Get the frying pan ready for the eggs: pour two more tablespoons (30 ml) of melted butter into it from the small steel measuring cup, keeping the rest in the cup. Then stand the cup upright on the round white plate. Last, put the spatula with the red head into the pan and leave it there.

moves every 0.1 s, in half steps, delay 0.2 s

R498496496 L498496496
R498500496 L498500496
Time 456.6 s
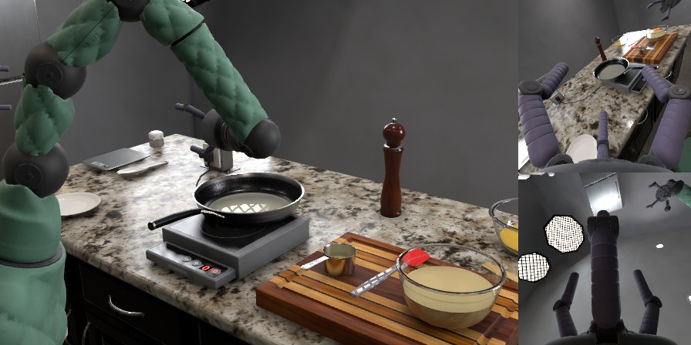C520 R463591580442507581422525442102e444518526 L335582646600507504505486401102e269529570

R498508496e500512500 L498508496e499512503
R496520497e500524500 L496520497e499526503
R496532497e498538501 L496534497e501540502
R496544497e503546501 L496546497e500548504
R496554497e507552501 L498554496e499554507
R498560496e507558501 L498560496e499560507
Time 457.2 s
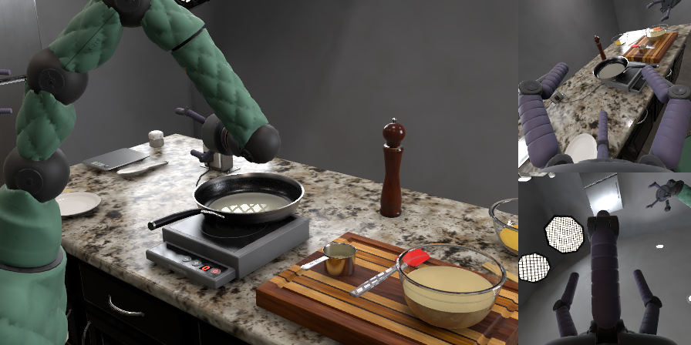C520 R463595580442507581422525442102e444523526 L335586646600507504505486401102e269534571

R499560498e505562502 L499560498e500562504
R499556498e501560502 L497556499e499562503
R496554497e500558500 L496554497e501560502
R496550497e500554500 L496550497e501556502
R498548496e501550502 L498548496e499552503
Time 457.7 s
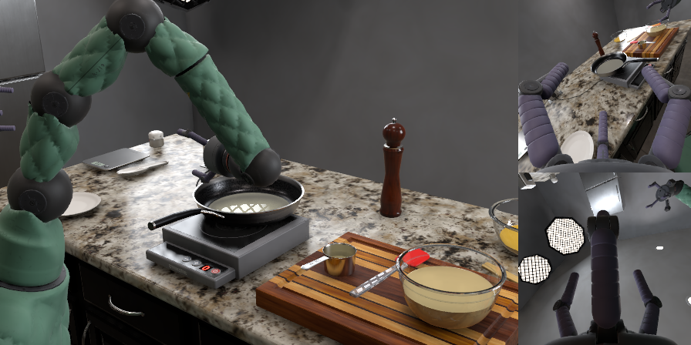C520 R463607580442507581422525442102e445534526 L335599646600507504505486401102e269546571

R498550496e501554502 L498550496e499554503
R498554496e500558500 L498554496e499558503
R499554498e498560501 L499554498e501560502
R496554497e500558500 L498554496e501560502
R496554497e501556502 L498554496e501560502
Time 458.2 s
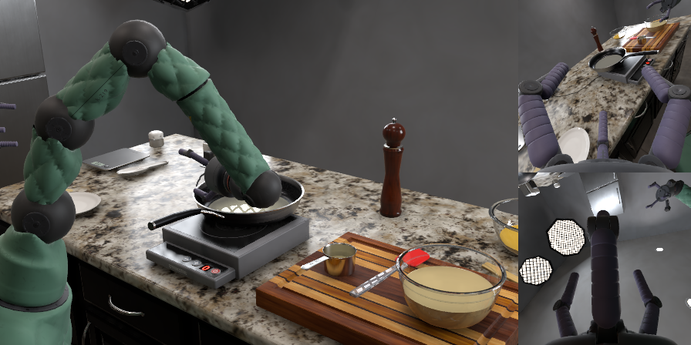C520 R463619580442507581422525442102e445546526 L335611646600507504505486401102e269557571

R496554497e500556500 L496554497e499558503
R499554498e500558500 L497554499e499560503
R499552498e498558501 L497554499e501560502
R498550496e500556500 L498552496e501558502
R498550496e500554500 L498550496e501554502
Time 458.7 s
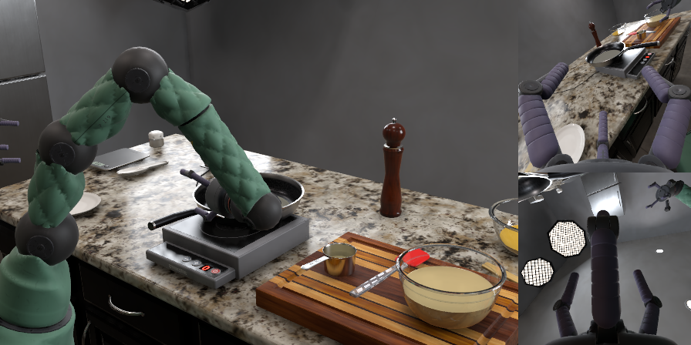C520 R463630580442507581422525442102e445557526 L335622646600507504505486401102e269569571

R498546496e500550500 L498546496e499550503
R497544499e498550501 L498544496e500552500
R497538499e491546500 L498538496e501550497
R496528497e493538499 L499528498e501540497
R498514496
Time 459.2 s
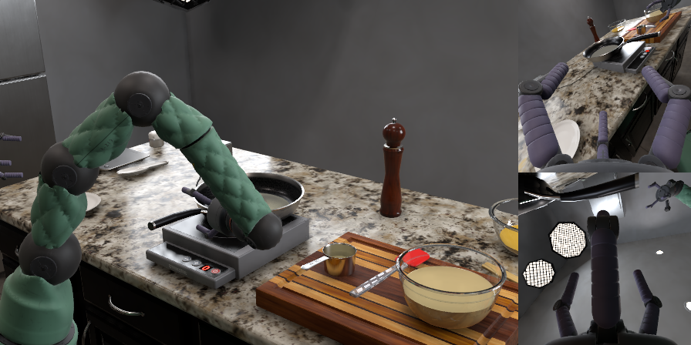C520 R463640580442507581422525442102e444567526 L335632646600507504505486401102e269579571

R498504496
hold
L496500497
hold
hold
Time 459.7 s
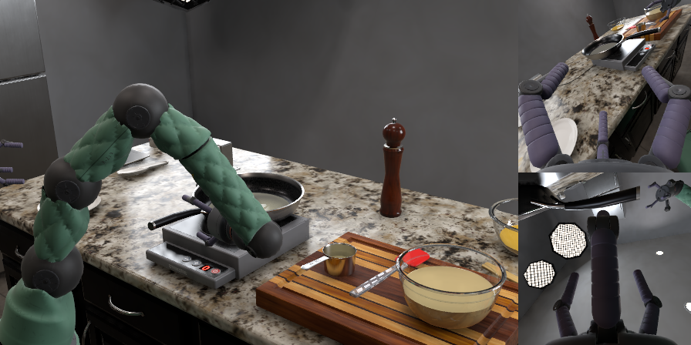C520 R463643580442507581422525442102e444570526 L335635646600507504505486401102e269582571

hold
R507498496501504493500
R521498496501508484500
R540496495501516470500
R559496492498524456500
R576496490495532442500
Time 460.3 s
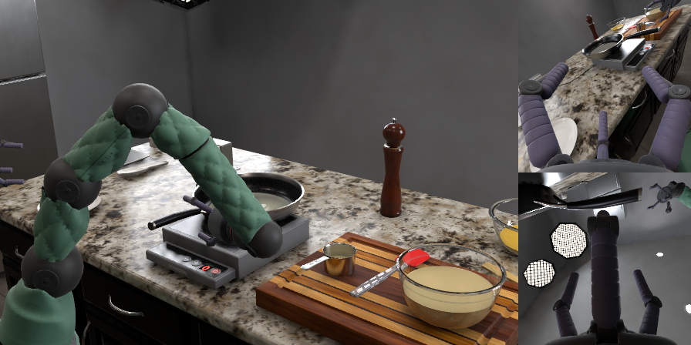C520 R464643580445510583422529444102e443569526 L335635646600507504505486401102e269582571

R587498489489536431490
R591498489485536427500
R593500488479536423477
R594500486474534423500
R597502484468532424463
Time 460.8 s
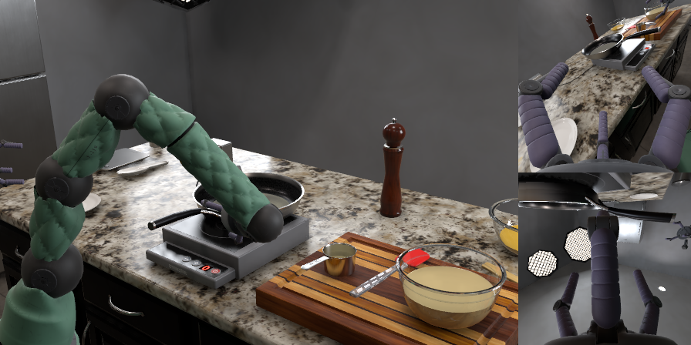C520 R482643579476535591433561459102e432563525 L335635646600507504505486401102e269582571

R599504483460528426500
R604506483454526427470
R609510480446522431500
R614514477442520435500
R621520476440516441500
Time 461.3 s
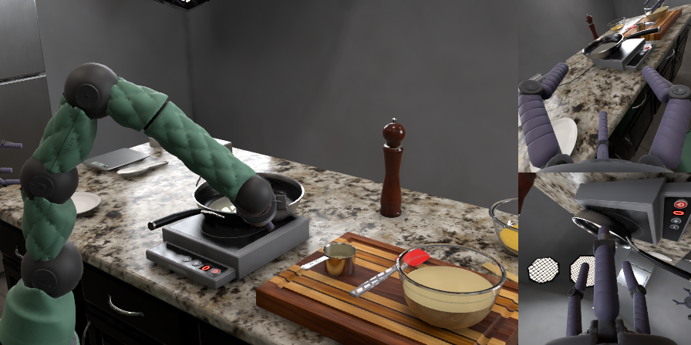C520 R501645576513558581458577452051e421559525 L335635646600507504505486401102e269582571

R621528476441514447500
R609534480449512457500
R589536486459508467500
R563532490471506479500
R539524493481504485500
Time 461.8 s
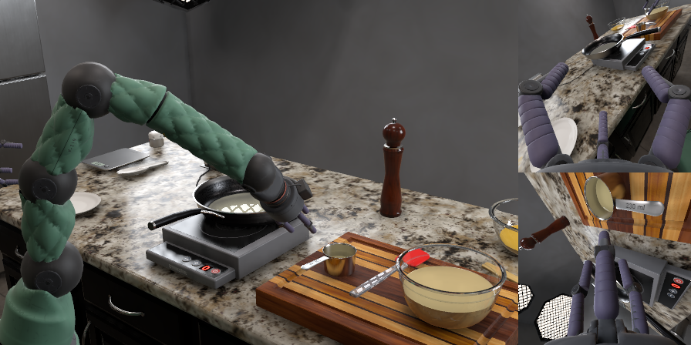C520 R524651572544573552479565427050e426560525 L335635646600507504505486401102e269582571

R518516495
hold
hold
hold
hold
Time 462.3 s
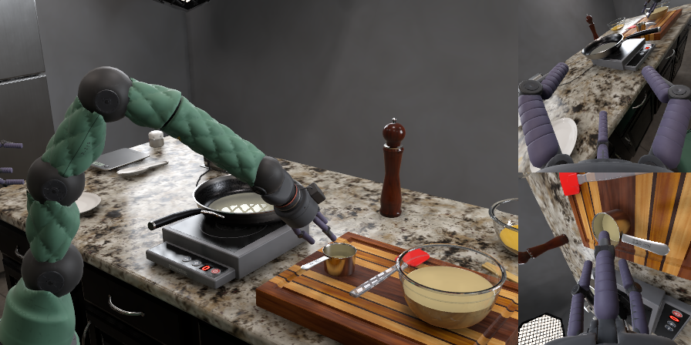C520 R531656572551574543483558420050e429562526 L335635646600507504505486401102e269582571

R498496496
hold
R497494495
R497492495
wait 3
R496498497
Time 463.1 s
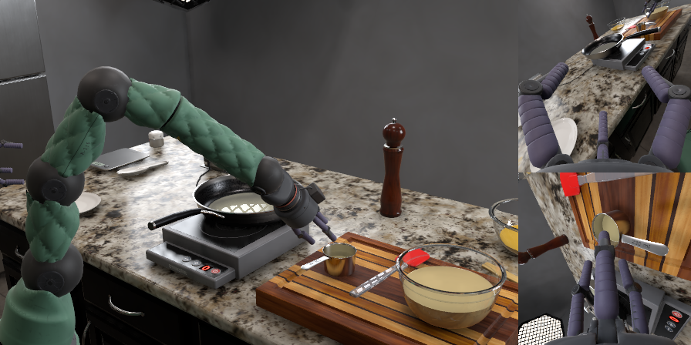C520 R531655571552574543483558420050e429562526 L335635646600507504505486401102e269582571

R494506496
R490514494
R486530494500498500500
R483544493
R482554496
R487558496500498500500
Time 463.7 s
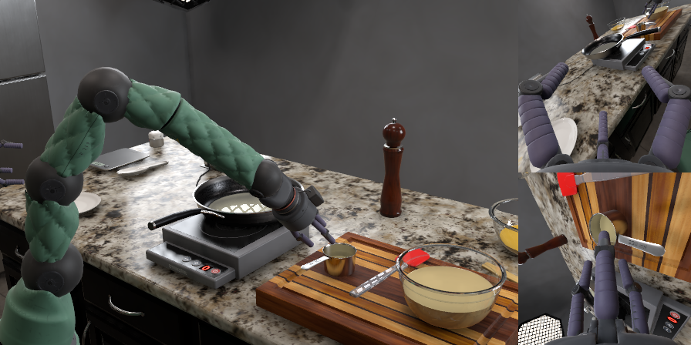C520 R529659571551574543483558420050e429563526 L335635646600507504505486401102e269582571

R489556497
R494550496
R495540498
R496532497
R496522497
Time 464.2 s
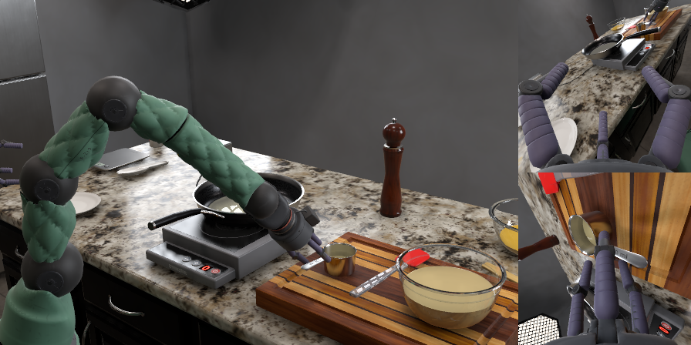C520 R527670570551574544484558420050e433568527 L335635646600507504505486401102e269582571

R498512496
hold
R499500498
hold
R499498498500500500460
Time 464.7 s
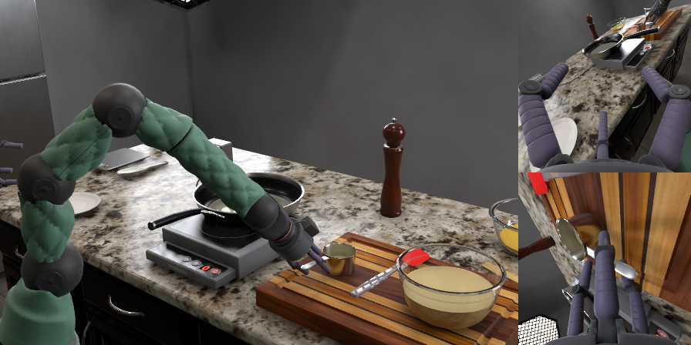C520 R527674570551574544484558420050e434570527 L335635646600507504505486401102e269582571

R498496496500500500460
R498496496500500500460
hold
hold
R497496499500500500462
hold
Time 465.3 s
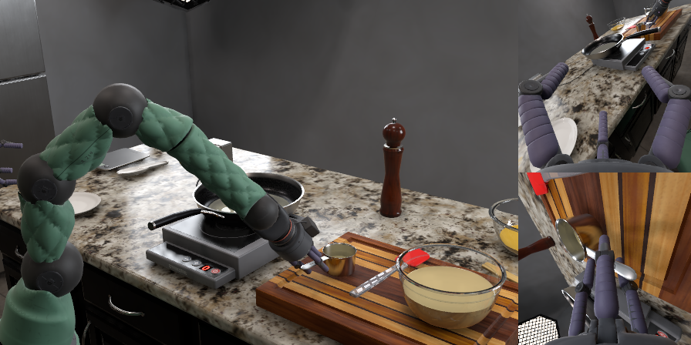C520 R527675570551574543484558420028e434570527 L335635646600507504505486401102e269582571

hold
hold
hold
hold
hold
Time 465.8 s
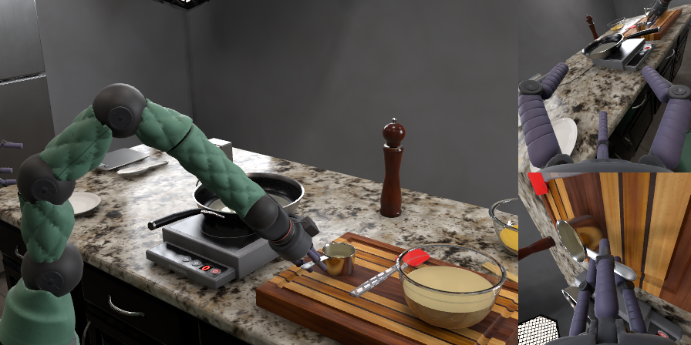C520 R527674570551574543484558420027e434570527 L335635646600507504505486401102e269582571

hold
hold
R497498499
hold
hold
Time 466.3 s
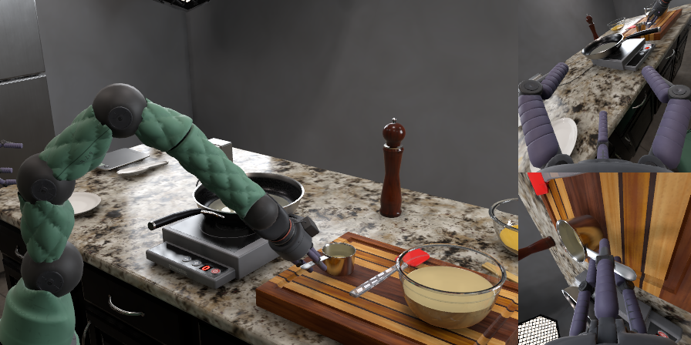C520 R527674570551574543484558420027e434570527 L335635646600507504505486401102e269582571

R497488499
R497476499
R497454499
R495430503
R486404512502496499500
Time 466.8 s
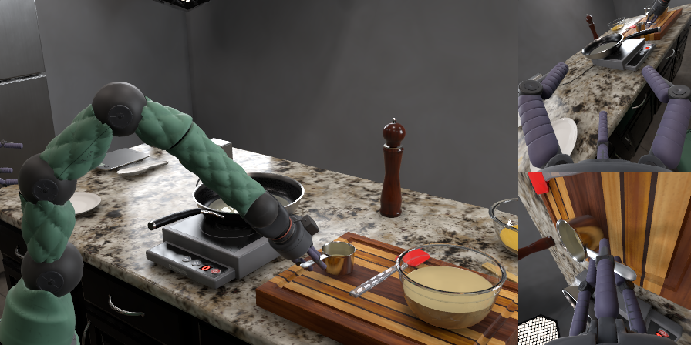C520 R527672571550575543484557420027e433568527 L335635646600507504505486401102e269582571

R474390524502490499500
R457390543502486499500
R441402560502482499500
R426422579500480500500
R416442590500478500500
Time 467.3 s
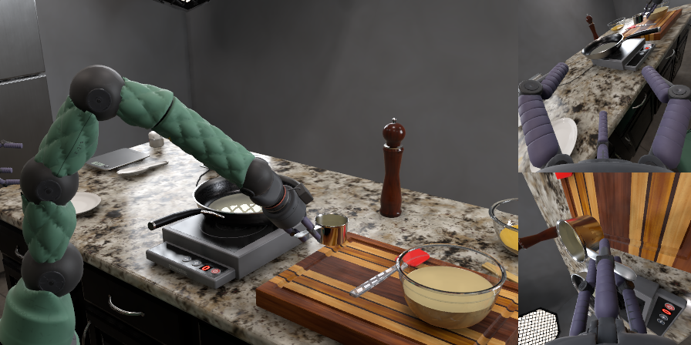C520 R521653577548574547489558419027e423559525 L335635646600507504505486401102e269582571

R411458598502476499500
R406470602503476501500
R404478603505474509500
R404484606506474517500
R404486606508474529500
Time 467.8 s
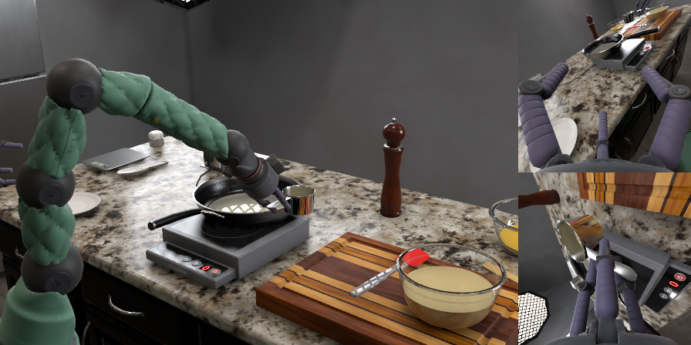C520 R504645597539575554501558418027e417557520 L335635646600507504505486401102e269582571

R403486608508474538500
R403486608509476547500
R405488607507476553500
R407490608506478555500
R410492605505480554500
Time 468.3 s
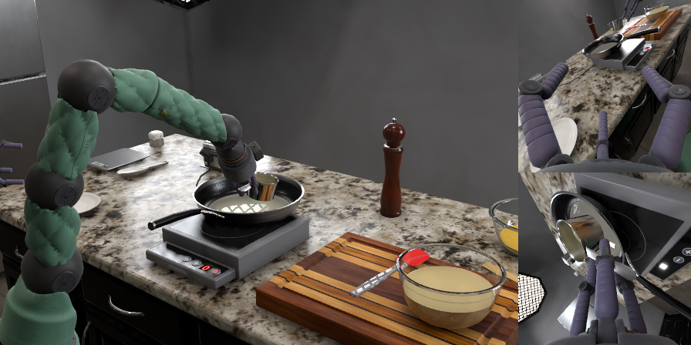C520 R485643618509579561499561421027e424558524 L335635646600507504505486401102e269582571

R415494598504486547500
R423496587504490538500
R435496571503496528500 L498496496
R448498556502498521500
R461498538
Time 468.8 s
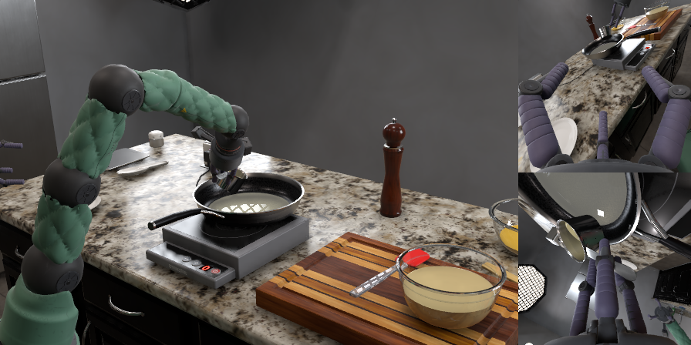C520 R469643637479576561488560421027e433563535 L335635646600507504505486401102e269582570

R474498524503500510500
hold
hold
hold
hold
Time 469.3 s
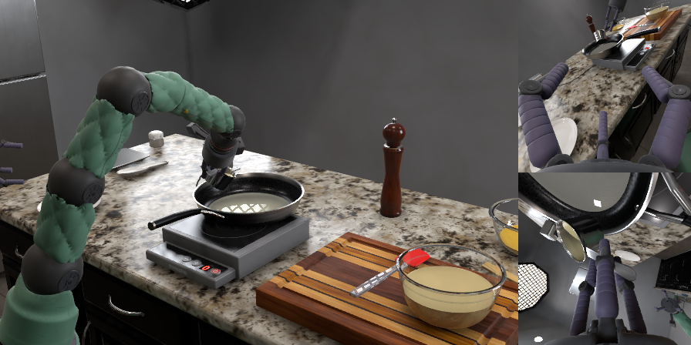C520 R464643643474574562484560421027e434564538 L335635646600507504505486401102e269582570

hold
hold
hold
hold
hold
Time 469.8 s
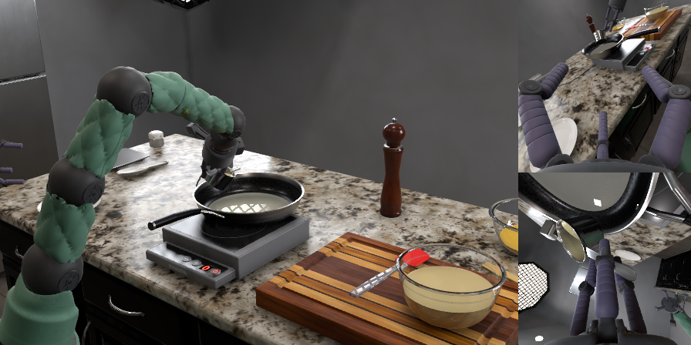C520 R464643643474574562484560422027e434564538 L335635646600507504505486401102e269582570

hold
R499494498501500502500
R503494496501500506500
R507492492500500513500
R513492486500500518500
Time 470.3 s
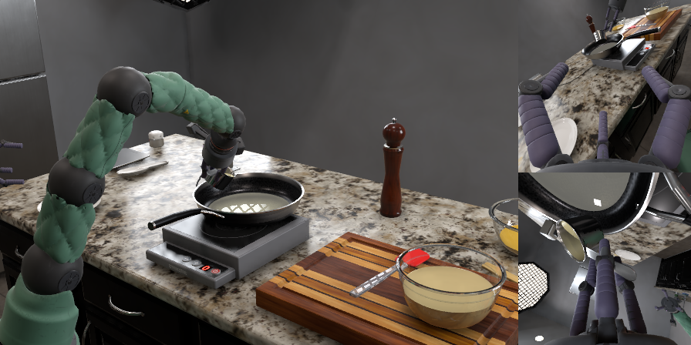C520 R464643643473574562483560422027e435564538 L335635646600507504505486401102e269582570

R517490485500500522500
R518490486501500524500
R515490490499500525500
R512490494499500525500
R510490497501500524500
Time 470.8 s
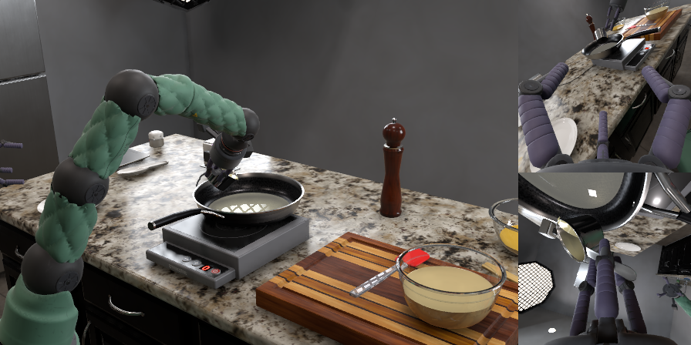C520 R467642641462569561474556421027e438567541 L335635646600507504505486401102e269582570

R508492498502500521500
R505492497501500515500
R503494496501500511500
R501494497
hold
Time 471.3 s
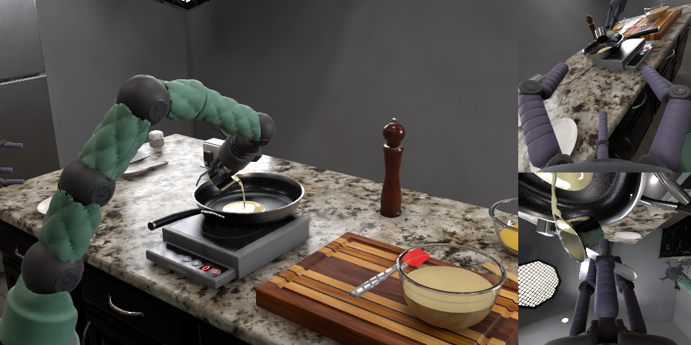C520 R469641641453564561467552421027e442570544 L335635646600507504505486401102e269582570

hold
hold
hold
hold
hold
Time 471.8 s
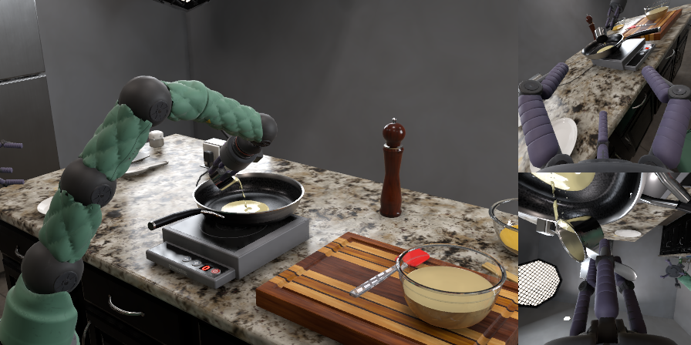C520 R469641641452563561466552421027e443570544 L335635646600507504505486401102e269582570

hold
hold
hold
hold
hold
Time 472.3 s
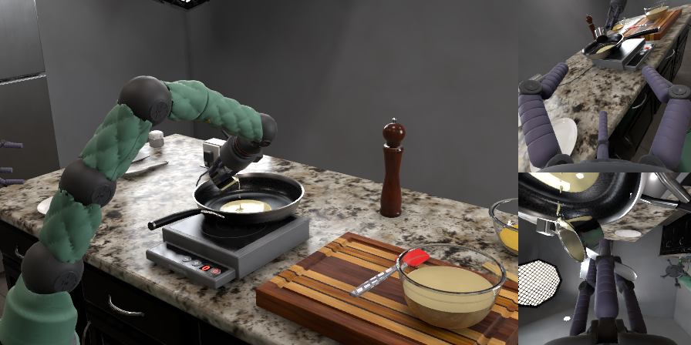C520 R469641641452563561466552421027e443570544 L335635646600507504505486401102e269582570

R494496496499500494500
R491498496500502487500
R487498496500500478500
R485500497501500470500
R485500497501500468500
